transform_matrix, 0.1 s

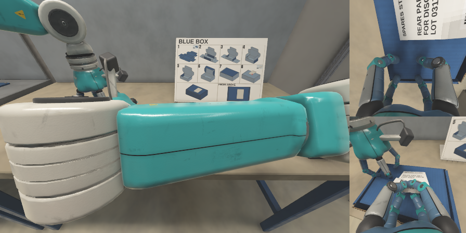R 408 124 927, 87 26 -42, -14 -70 -70, 0, tips 0 -5 123, 6 0 123, 0 6 123, -6 0 122. L 478 223 889, 4 0 -100, -71 -70 -3, 50, tips 0 32 123, 31 0 123, 0 -32 123, -31 0 123. Base. Head 0 36. Camera 163 0 1089, 81 0 -59, 0 -100 0
right matrix: 0.476 -0.136 0.869 0.408 -0.669 -0.697 0.257 0.124 0.571 -0.704 -0.423 0.927; gripper: 0.000; thumb: 0.000 -0.005 0.123; index: 0.006 0.000 0.123; middle: 0.000 0.006 0.123; ring: -0.006 0.000 0.122
left matrix: 0.699 -0.714 0.038 0.478 -0.715 -0.699 0.001 0.223 0.026 -0.028 -0.999 0.889; gripper: 0.050; thumb: 0.000 0.032 0.123; index: 0.031 0.000 0.123; middle: 0.000 -0.032 0.123; ring: -0.031 0.000 0.123
base: 0.000 0.000 0.000
head: 0.000 0.629

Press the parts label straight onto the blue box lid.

right matrix: 0.473 -0.140 0.870 0.409 -0.672 -0.696 0.253 0.124 0.570 -0.704 -0.424 0.927; thumb: 0.000 0.013 0.110; index: -0.020 0.000 0.103; middle: 0.000 -0.018 0.105; ring: 0.018 0.000 0.103
left matrix: 0.699 -0.714 0.040 0.478 -0.714 -0.700 -0.004 0.223 0.031 -0.026 -0.999 0.888; gripper: 0.051; thumb: 0.000 0.032 0.124; index: 0.032 0.000 0.123; ring: -0.033 0.000 0.124
